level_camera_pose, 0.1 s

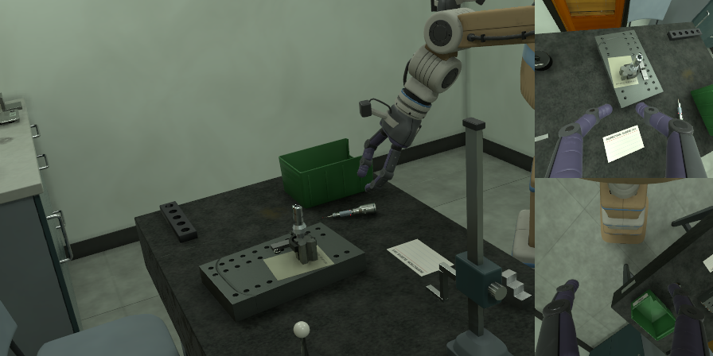R 396 389 1572, 0 100 0, -39 0 -92, 126, tips 0 -74 146, 0 74 147. L 122 489 1109, -53 84 10, -12 -19 97, 34, tips 0 25 146, 0 -25 146. Camera 698, -5 39 92, 99 13 0
R599597643500600500461500408126t500500500i500500500 L530622527447584510488481597034t500500500i500500500

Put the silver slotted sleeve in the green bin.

L525628530440580505485483597034
